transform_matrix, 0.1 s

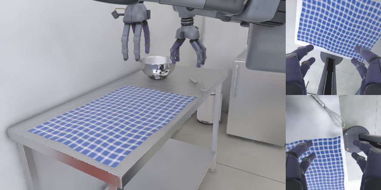R 437 -220 194, -1 -10 -100, -99 14 0, 121, tips 22 -71 176, 22 68 176, -22 68 176, -22 -68 176. L 511 121 293, 2 1 -100, 29 -96 -1, 121, tips 22 72 176, 22 -68 176, -22 -68 176, -22 69 176. Camera 16 858 453, 51 -78 -35, -85 -53 -4
right matrix: -0.135 -0.991 -0.011 0.437 -0.986 0.136 -0.096 -0.220 0.097 -0.002 -0.995 0.194; gripper: 0.121; thumb: 0.022 -0.071 0.176; index: 0.022 0.068 0.176; middle: -0.022 0.068 0.176; ring: -0.022 -0.068 0.176
left matrix: 0.958 0.286 0.019 0.511 0.286 -0.958 0.012 0.121 0.022 -0.006 -1.000 0.293; gripper: 0.121; thumb: 0.022 0.072 0.176; index: 0.022 -0.068 0.176; middle: -0.022 -0.068 0.176; ring: -0.022 0.069 0.176

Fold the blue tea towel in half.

right matrix: -0.120 -0.993 -0.010 0.432 -0.988 0.120 -0.096 -0.220 0.096 -0.002 -0.995 0.183; gripper: 0.106; thumb: 0.022 -0.066 0.176; index: 0.022 0.058 0.176; middle: -0.022 0.058 0.176; ring: -0.022 -0.058 0.176
left matrix: 0.902 0.432 0.017 0.500 0.432 -0.902 0.029 0.158 0.027 -0.019 -0.999 0.269; gripper: 0.107; thumb: 0.022 0.066 0.176; index: 0.022 -0.058 0.176; middle: -0.022 -0.058 0.176; ring: -0.022 0.058 0.176
